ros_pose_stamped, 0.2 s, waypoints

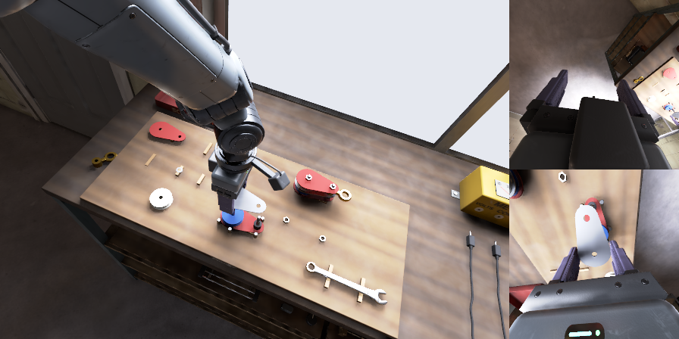R 213 -648 112, 0 0 -100, -91 41 0, 56. L 527 -7 349, 0 0 -100, 0 -100 0, 94. Camera -86 -631 632, 57 -10 -82, -5 -99 9
right_pose: {position: {x: 0.2131, y: -0.6484, z: 0.1116}, orientation: {x: 0.541, y: -0.841, z: 0.001, w: 0.001}}
right_gripper: {position: 0.0564}
left_pose: {position: {x: 0.5269, y: -0.0070, z: 0.3494}, orientation: {x: 1.000, y: 0.000, z: 0.000, w: 0.000}}
left_gripper: {position: 0.0940}

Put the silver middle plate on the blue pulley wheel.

right_pose: {position: {x: 0.2036, y: -0.6521, z: 0.1025}, orientation: {x: 0.541, y: -0.841, z: 0.001, w: 0.001}}
right_gripper: {position: 0.0464}
left_pose: {position: {x: 0.5270, y: -0.0070, z: 0.3494}, orientation: {x: 1.000, y: 0.000, z: 0.000, w: 0.000}}
